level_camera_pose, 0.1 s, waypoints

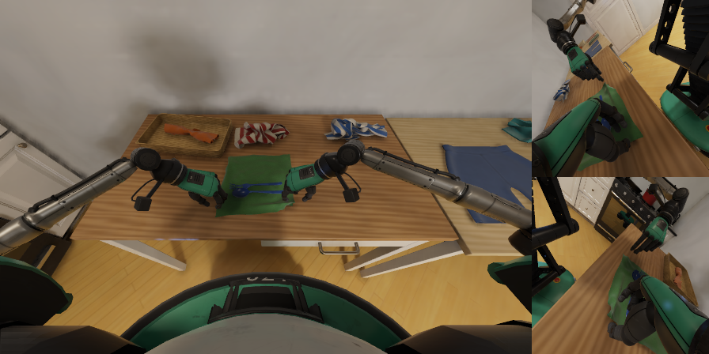R 94 496 270, 0 100 0, -100 0 0, 26, tips 15 18 124, 15 75 126, 7 44 74, -10 40 66, -22 39 60. L -167 496 253, 0 100 0, -100 0 -1, 18, tips 15 -31 124, 24 -64 126, 6 -63 125, -10 -40 66, -21 -39 60. Base. Head 0 52. Camera 1381, 0 81 58, 100 0 0
R524624317500600500400500500026t500500500i500500500m500500500r500500500l500500500 L458624313500600500400500499018t500500500i500500500m500500500r500500500l500500500 B500500500 E500500

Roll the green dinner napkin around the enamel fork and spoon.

R524624317500600500400500500027i500500499m500500499l501500498 L458624313501600501400501499031t500518502i498480502m500513486l501500500 E505497
